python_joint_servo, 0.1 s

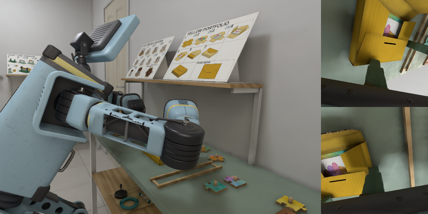R joints 104 58 -71 122 -95 93 -117, 443 -249 30, 0 9 -100, -3 -100 -9, 0. L joints 114 16 -89 114 75 -57 99, 393 -113 42, 0 -59 -81, 0 -81 59, 0. Torso joints 305. Base. Camera -9 -869 355, 52 84 -15, 85 -53 3
right.servo_j([1.815, 1.019, -1.231, 2.130, -1.660, 1.624, -2.038])
right.gripper.move(0.000)
left.servo_j([1.990, 0.286, -1.557, 1.991, 1.316, -0.987, 1.729])
left.gripper.move(0.000)
torso.move(0.305)
base.move(0.000, 0.000, 0.000)

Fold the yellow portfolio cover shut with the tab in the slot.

right.servo_j([1.815, 1.030, -1.231, 2.130, -1.663, 1.628, -2.047])
left.servo_j([1.983, 0.279, -1.569, 1.981, 1.309, -0.989, 1.728])
